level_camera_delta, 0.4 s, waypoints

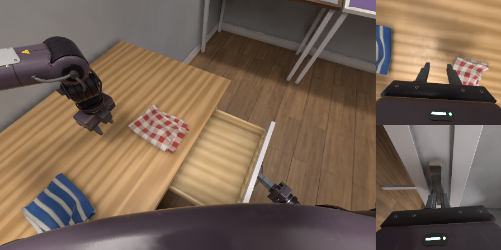R 310 757 221, -62 11 77, -9 -99 7, 10. L -289 513 324, -13 99 7, 46 0 89, 43. Base. Head -6 57. Camera 1477, 0 84 54, 100 0 0

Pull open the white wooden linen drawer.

R511501496498501502491 L500500500 B500500500
